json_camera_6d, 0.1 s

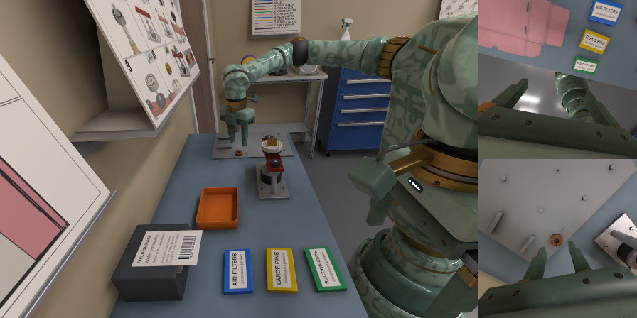R -2 -65 808, 4 85 52, 81 28 -52, 43. L 194 114 268, 5 85 53, -1 -53 85, 110. Base. Camera 434, -4 -85 -53
{"right": {"position": [-0.002, -0.065, 0.808], "rotation": [0.588, -0.444, 0.676, 0.808, 0.278, -0.520], "gripper": 0.043}, "left": {"position": [0.194, 0.114, 0.268], "rotation": [-0.999, 0.044, 0.016, -0.010, -0.527, 0.850], "gripper": 0.110}, "base": [0.000, 0.000, 0.000]}

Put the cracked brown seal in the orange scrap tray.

{"right": {"position": [-0.002, -0.061, 0.812], "rotation": [0.485, -0.474, 0.735, 0.874, 0.228, -0.430], "gripper": 0.043}, "left": {"position": [0.194, 0.114, 0.268], "rotation": [-0.999, 0.043, 0.015, -0.010, -0.527, 0.850], "gripper": 0.110}, "base": [0.000, 0.000, 0.000]}
